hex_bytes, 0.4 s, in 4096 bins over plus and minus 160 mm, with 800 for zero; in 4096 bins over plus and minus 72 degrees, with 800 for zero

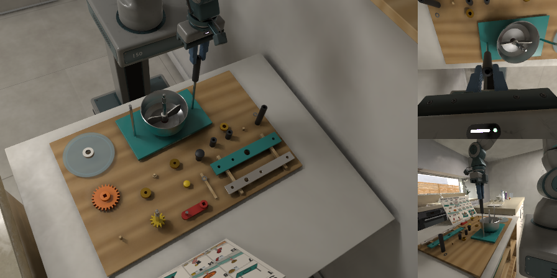R 43 682 640, 0 100 0, -84 0 -55, 19. Base. Camera 954, 9 87 49, 99 -11 0

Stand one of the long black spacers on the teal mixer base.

8017FF854800800800FF5800800800
